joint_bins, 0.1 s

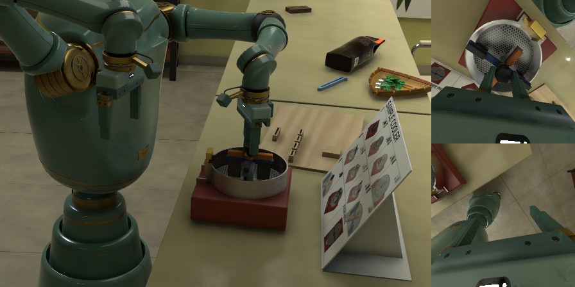R joints 30 141 -5 136 164 -85 50, 280 -338 310, 0 0 -100, 0 -100 0, 110. L joints 104 9 -92 91 129 -107 -24, 458 -21 166, 0 0 -100, -63 77 0, 34. Torso joints 295. Base. Camera 958 -1521 897, -33 84 -42, 92 39 5

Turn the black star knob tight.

128 128 128 128 128 128 128 255 122 128 135 128 126 119 92 56 128 128 128 128
